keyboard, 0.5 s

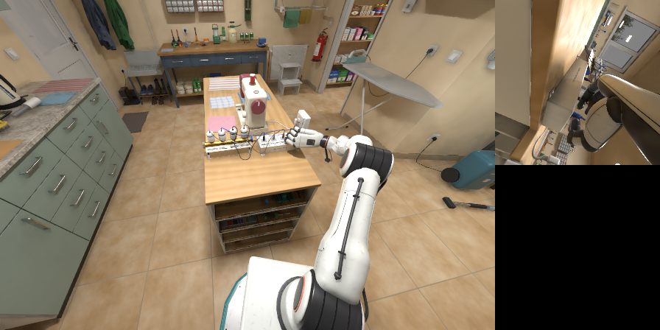R 273 611 818, -28 23 93, -96 -4 -27, 13, tips 24 42 155, 25 91 157, 9 61 105, -14 57 94, -31 55 84. Camera 686, 0 74 68, 100 0 0

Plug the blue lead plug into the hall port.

> d14 r22 s50 x1
